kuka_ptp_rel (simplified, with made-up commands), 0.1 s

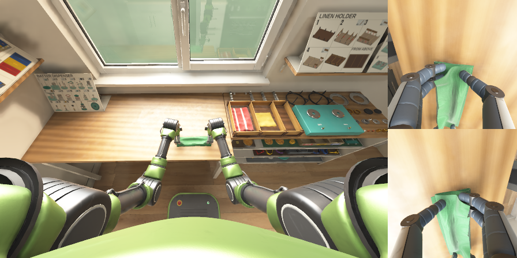R joints -12 9 88 -4 -69 -163, 535 -110 803, -20 8 -98, -98 3 21, 24, tips 0 -21 145, 12 20 146, -12 20 146. L joints -12 8 89 -3 -69 -165, 531 111 803, -20 -8 -98, 98 1 -20, 25, tips 0 22 145, 12 -21 146, -12 -21 147. Torso joints 655. Base. Head 0 58. Camera 103 0 1646, 53 0 -85, 0 -100 0

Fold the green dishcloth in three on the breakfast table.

R: PTP_REL {A1 0.01, A2 0.06, A3 -0.04, A4 -0.07, A5 -0.09, A6 0.20}
R: GRIP(13.2)
R: SET_index({index_x 0.0, index_y -1.1, index_z 0.0})
L: GRIP(25.3)
